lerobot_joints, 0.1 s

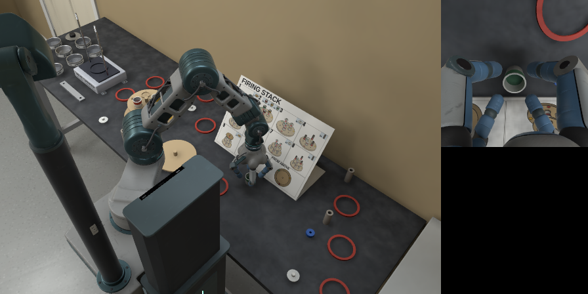R joints 53 70 35 115 0 30 -78, -33 -429 810, 0 0 -100, 70 -71 0, 56, tips 0 -37 157, 37 0 157, 0 38 157, -38 0 157. Torso joints 594. Base. Camera -548 265 1907, 47 -48 -74, -72 -70 0
{"j1.pos": 53.2, "j2.pos": 69.8, "j3.pos": 34.7, "j4.pos": 115.1, "j5.pos": 0.1, "j6.pos": 30.3, "j7.pos": -77.6, "grip.pos": 35, "thumb_x.pos": 0.0, "thumb_y.pos": -37.4, "thumb_z.pos": 157.1, "index_x.pos": 37.1, "index_y.pos": 0.0, "index_z.pos": 157.3, "middle_x.pos": 0.0, "middle_y.pos": 37.6, "middle_z.pos": 157.3, "ring_x.pos": -38.0, "ring_y.pos": 0.0, "ring_z.pos": 157.4, "t1.pos": 594.2, "forward.pos": 0.0, "left.pos": 0.0, "turn_left.pos": 0.0}

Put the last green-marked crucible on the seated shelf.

{"j1.pos": 53.1, "j2.pos": 69.8, "j3.pos": 37.0, "j4.pos": 115.1, "j5.pos": 0.0, "j6.pos": 27.8, "j7.pos": -77.6, "grip.pos": 35, "thumb_x.pos": 0.0, "thumb_y.pos": -38.3, "thumb_z.pos": 157.0, "index_x.pos": 37.1, "index_y.pos": 0.0, "index_z.pos": 157.4, "middle_x.pos": 0.0, "middle_y.pos": 37.5, "middle_z.pos": 157.1, "ring_x.pos": -38.2, "ring_y.pos": 0.0, "ring_z.pos": 156.9, "t1.pos": 594.2, "forward.pos": -0.1, "left.pos": 0.0, "turn_left.pos": 0.0}
